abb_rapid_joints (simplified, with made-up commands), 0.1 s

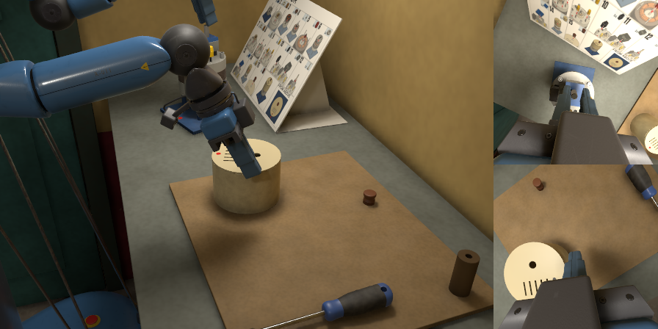R joints 5 -13 114 -7 -77 16, 446 -274 973, 41 -15 -90, -35 -94 0, 0. L joints -3 5 122 -7 -111 20, 484 222 1097, 28 10 -96, 35 -94 1, 20. Torso joints 843. Base. Camera 246 -959 1406, 23 83 -51, 96 -28 -1
T_ROB_R: MoveAbsJ [5.1,-12.5,114.3,-6.8,-76.8,15.7], v10, fine, tool0;
T_ROB_R: g_MoveTo 0.0;
T_ROB_L: MoveAbsJ [-2.5,4.7,122.3,-6.7,-110.9,19.9], v10, fine, tool0;
T_ROB_L: g_MoveTo 20.0;
Set_torso [843.0];
Set_base [0.0,0.0,0.0];

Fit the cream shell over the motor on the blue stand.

T_ROB_R: MoveAbsJ [5.1,-12.5,114.2,-6.8,-76.8,15.7], v10, fine, tool0;
T_ROB_R: g_MoveTo 0.5;
T_ROB_L: MoveAbsJ [-4.2,6.3,123.5,-7.3,-113.6,19.7], v150, fine, tool0;
Set_base [-0.1,0.1,0.0];
